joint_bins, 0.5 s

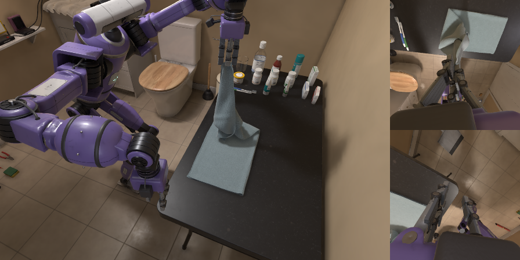R joints 115 104 -84 93 -77 84 -92, 564 -470 161, -1 0 -100, -95 -30 1, 40. L joints 148 56 -81 77 113 -106 75, 629 56 389, 0 0 -100, 34 -94 0, 0. Torso joints 305. Camera 811 -735 833, -26 64 -72, 93 38 0

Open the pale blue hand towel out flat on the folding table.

142 90 120 145 124 130 220 79 130 151 124 134 129 124 177 7 127
